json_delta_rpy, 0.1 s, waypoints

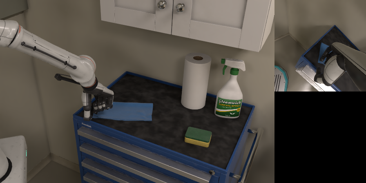R 472 185 971, -11 -17 -98, 57 80 -21, 17, tips 24 40 155, 24 93 156, 9 62 105, -14 57 94, -30 56 85. Camera 354 -919 1791, 23 81 -53, 96 -27 0

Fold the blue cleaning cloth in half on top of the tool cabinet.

{"arm": {"position": {"x": -10.2, "y": -13.7, "z": -4.0}, "rotation": {"roll": 0.0, "pitch": 0.1, "yaw": 0.1}, "thumb": {"thumb_x": 0.1, "thumb_y": 0.1, "thumb_z": 0.0}, "index": {"index_x": 0.0, "index_y": -0.3, "index_z": 0.0}, "middle": {"middle_x": -0.1, "middle_y": 0.2, "middle_z": -0.7}, "ring": {"ring_x": -0.1, "ring_y": -0.1, "ring_z": -0.6}, "little": {"little_x": 0.3, "little_y": 0.0, "little_z": 0.0}}}
